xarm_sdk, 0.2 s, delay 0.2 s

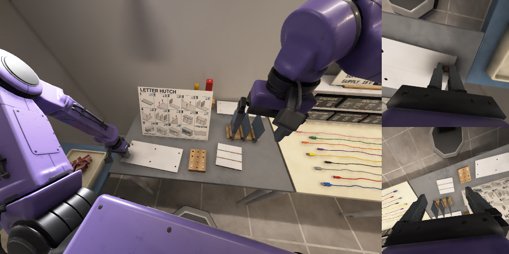R 346 -94 431, 0 0 -100, 0 100 0, 94. L 338 449 30, 0 0 -100, -14 99 0, 18. Base. Head 14 52. Camera 123 19 688, 60 15 -79, 24 -97 0
right.set_servo_cartesian([346.5, -94.2, 431.0, -180.0, 0.0, 179.9])
right.set_gripper_position(850)
left.set_servo_cartesian([337.7, 449.4, 30.2, -180.0, 0.0, -172.1])
left.set_gripper_position(164)
base.move(0.0, 0.0, 0.0)
head.move(14.1, 52.0)

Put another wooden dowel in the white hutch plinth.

right.set_servo_cartesian([346.5, -94.4, 430.7, -180.0, 0.1, 180.0])
left.set_servo_cartesian([339.6, 450.0, 64.6, -179.9, 0.0, -172.4])
